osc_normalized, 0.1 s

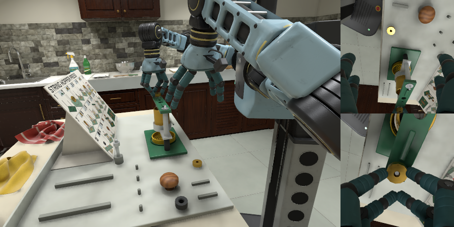R 438 4 194, -1 0 -100, 73 69 -1, 22, tips 18 -19 130, 19 19 130, -19 5 126, -19 -6 126. L 261 259 242, 14 -21 -97, 85 53 1, 112, tips 18 66 131, 19 -66 131, -19 -67 131, -19 66 131. Base. Camera 229 754 377, 19 -92 -34, -98 -18 -4

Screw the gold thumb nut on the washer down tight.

[0.000, -0.002, 0.000, 0.000, -0.001, -0.074, 0.87, 0.000, 0.000, 0.000, 0.000, 0.000, 0.000, 0.000, 0.000, 0.000, 0.000, 0.000, 0.000, 0.000, 0.000, 0.000, 0.000, 0.000, 0.000, -1.00, 0.000, 0.000, 0.000, 0.000, 0.000, 0.000, 0.000, 0.000, 0.000, 0.000, 0.000, 0.000, 0.000, 0.000, 0.000]
